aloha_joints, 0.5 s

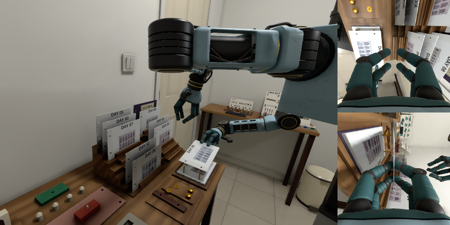R joints 21 4 -37 56 102 -73 -109, 380 105 94, -25 95 -16, -8 14 99, 0, tips 18 -5 130, 19 6 130, -19 5 130, -19 -6 130. L joints 83 71 -92 133 -110 85 89, 396 250 242, 20 9 -98, 88 42 22, 12, tips 19 14 131, 19 -14 131, -19 -14 131, -19 14 131. Torso joints 812. Base. Camera -101 684 454, 78 -56 -28, -56 -83 8
[1.448, 1.235, -1.598, 2.327, -1.922, 1.490, 1.555, 0.10, 0.019, 0.014, 0.131, 0.019, -0.014, 0.131, -0.019, -0.014, 0.131, -0.019, 0.014, 0.131, 0.358, 0.067, -0.653, 0.983, 1.780, -1.278, -1.903, 0.00, 0.018, -0.005, 0.130, 0.019, 0.006, 0.130, -0.019, 0.005, 0.130, -0.019, -0.006, 0.130, 0.812, 0.000, 0.000, 0.000]

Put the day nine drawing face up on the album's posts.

[1.516, 1.067, -1.618, 1.896, -1.949, 1.398, 1.312, 0.10, 0.018, 0.014, 0.131, 0.019, -0.014, 0.131, -0.019, -0.014, 0.131, -0.019, 0.014, 0.131, 0.373, 0.023, -0.661, 0.905, 1.773, -1.273, -1.948, 0.00, 0.018, 0.023, 0.110, 0.019, -0.034, 0.094, -0.019, -0.034, 0.094, -0.019, 0.034, 0.094, 0.811, 0.000, 0.000, 0.000]
